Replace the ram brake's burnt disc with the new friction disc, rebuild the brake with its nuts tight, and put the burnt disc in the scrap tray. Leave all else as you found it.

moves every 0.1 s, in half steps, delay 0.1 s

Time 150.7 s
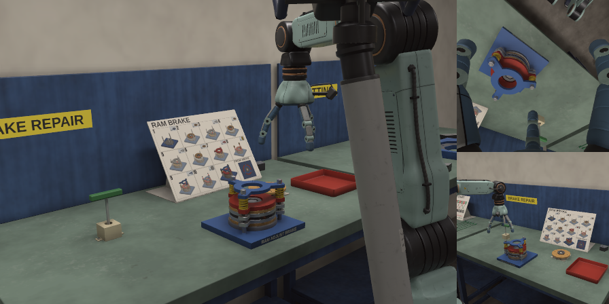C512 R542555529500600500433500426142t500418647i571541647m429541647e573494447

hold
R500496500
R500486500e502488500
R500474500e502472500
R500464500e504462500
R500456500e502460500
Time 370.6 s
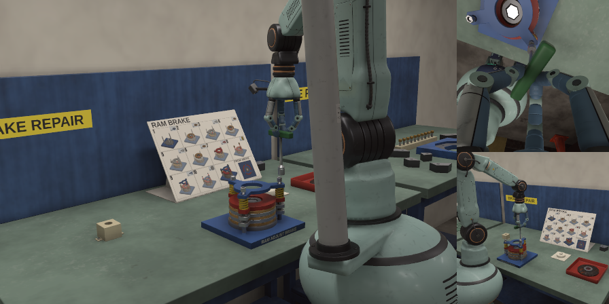C512 R538555560498600499584503554011t500481647i506509643m494509643e566453486

R500502500
Ri488486489m512486489
hold
hold
R496500500
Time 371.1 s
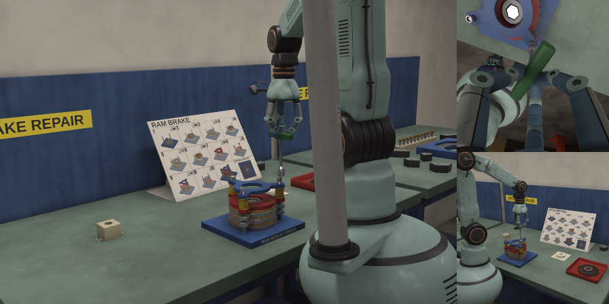C512 R538555560497600499584503554011t500480647i506508643m494508643e566453487

R492500500
R494500500
hold
R500500500
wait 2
R500502500
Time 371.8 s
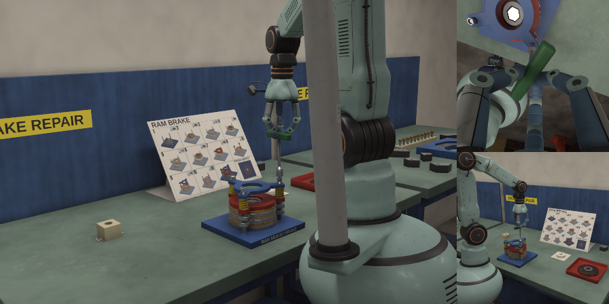C512 R536556560497600499584503554011t500480647i506508643m494508643e566453488

R500506500
R500506500
R500506500
R500508500
R500508500
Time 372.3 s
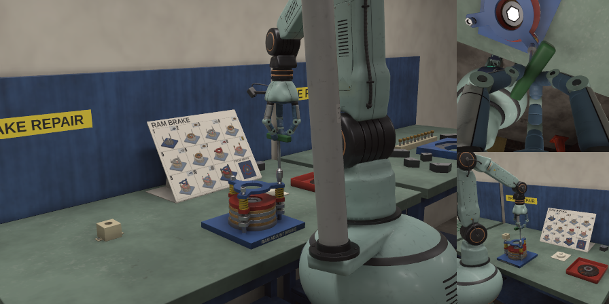C512 R536557560497600499584503554011t500480647i506508643m494508643e565453489

R500508500
R500508500
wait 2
Ri488485489m511485490
hold
R500500500t500523488i487489489m513489489
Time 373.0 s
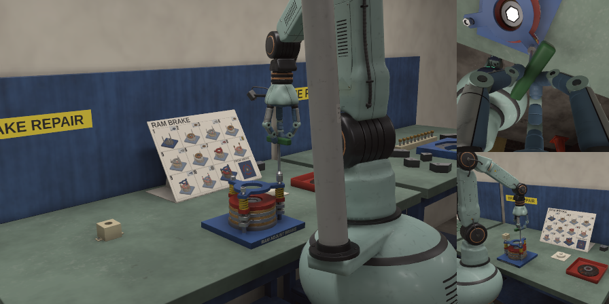C512 R536559560497600499584503554011t500480648i506508643m494508643e565453490

R502504502t500510494i499496497m501496497
R504508502502500498500t500483500i523510504m477510504
R506510504t500465500i541520504m460520504
R504508510502498496500t500464500i543521503m457521503
R504508542502490498500i526513500m474513500
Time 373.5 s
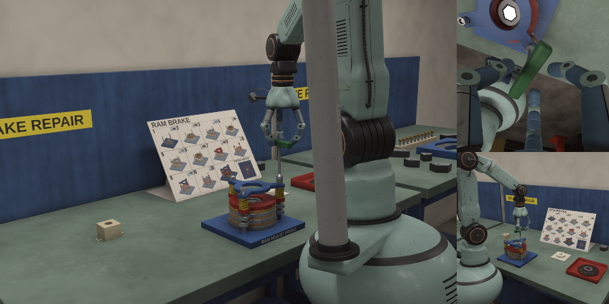C512 R537561561499600499584501554064t500457648i532521647m468521647e565453490

R506506574502482500500t500492499i511504499m489504499
R520504579500480500500
R535500564500478500500
R552500537502478500500
R558500507502478500500t500501500
